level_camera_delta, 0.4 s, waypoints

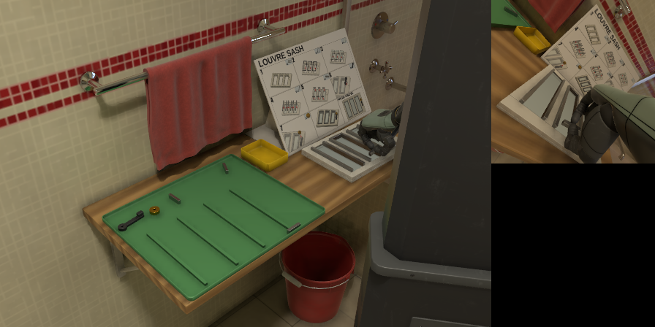R 373 790 1273, 12 96 23, -57 -12 81, 0, tips 23 45 128, 25 67 131, 8 54 76, -14 51 67. Base. Camera 832, 0 55 84, 100 0 0

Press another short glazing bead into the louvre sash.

R502502498500500500500t501505497i500496497m500500500r500500500 B500500500
